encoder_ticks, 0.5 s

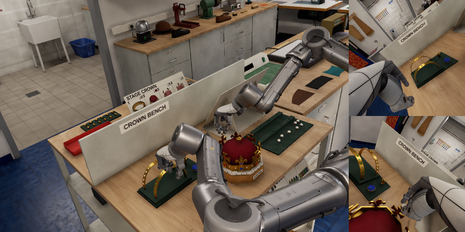R joints 105 37 -111 107 50 -49 102, 679 34 1030, 4 3 -100, 97 25 5, 2, tips 17 42 134, 27 63 136, 6 56 134, -11 46 60. L joints 46 99 -46 129 67 -57 56, 569 425 1101, 0 0 -100, -100 0 0, 16, tips 15 -28 134, 17 -73 135, 7 -47 80, -11 -44 71. Torso joints 755. Base. Camera -81 898 1797, 68 -53 -50, -66 -74 -11
3239,2470,785,3266,2615,1493,3206,2,17,42,134,27,63,136,6,56,134,-11,46,60,2566,3172,1519,3516,2807,1401,2684,16,15,-28,134,17,-73,135,7,-47,80,-11,-44,71,755,0,0,2048

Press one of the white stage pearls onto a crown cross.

3238,2472,785,3268,2614,1493,3207,0,17,56,129,23,48,130,7,57,134,-11,46,60,2566,3172,1519,3516,2807,1401,2684,16,15,-28,134,16,-73,135,7,-47,80,-11,-44,71,755,0,0,2048
